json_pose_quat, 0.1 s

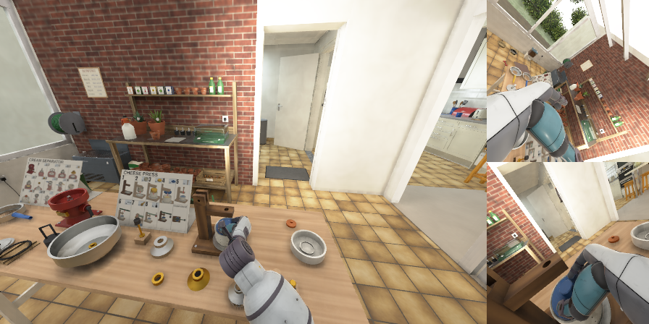R 776 -52 121, 74 46 -50, 51 -86 -4, 34, tips 21 20 153, 21 95 155, 9 55 88. L 567 490 727, 80 -59 -12, -56 -80 20, 119, tips 21 13 152, 30 -130 154, 6 -130 154. Base. Camera 217 -17 673, 90 -17 -40, -18 -98 0
{"right": {"position": [0.776, -0.052, 0.121], "rotation": [0.148, -0.837, -0.220, -0.479], "gripper": 0.034, "thumb": [0.021, 0.020, 0.153], "index": [0.021, 0.095, 0.155], "middle": [0.009, 0.055, 0.088]}, "left": {"position": [0.567, 0.490, 0.727], "rotation": [0.269, 0.730, -0.159, 0.608], "gripper": 0.119, "thumb": [0.021, 0.013, 0.152], "index": [0.030, -0.130, 0.154], "middle": [0.006, -0.130, 0.154]}, "base": [0.000, 0.000, 0.000]}

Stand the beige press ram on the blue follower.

{"right": {"thumb": [0.022, 0.020, 0.153], "index": [0.021, 0.096, 0.155], "middle": [0.009, 0.054, 0.093]}}
